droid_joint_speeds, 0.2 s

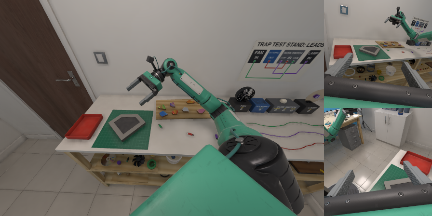R joints 45 53 -21 111 -61 76 -49, 525 -205 1171, 4 91 -41, 99 2 13, 110. L joints -12 34 51 125 127 -87 136, 364 392 1134, 43 -90 -7, -90 -43 2, 110. Torso joints 655. Base. Head -37 41. Camera 120 -51 1454, 60 -46 -66, -61 -79 0

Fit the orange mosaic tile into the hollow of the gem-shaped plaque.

[0.49, 0.56, -0.58, 0.00, -0.47, 0.09, 0.95, 0.00, -0.01, -0.01, 0.00, 0.00, 0.00, 0.00, -0.01, 0.00, 0.005, 0.000, 0.000, 0.00, 0.00, 0.00]
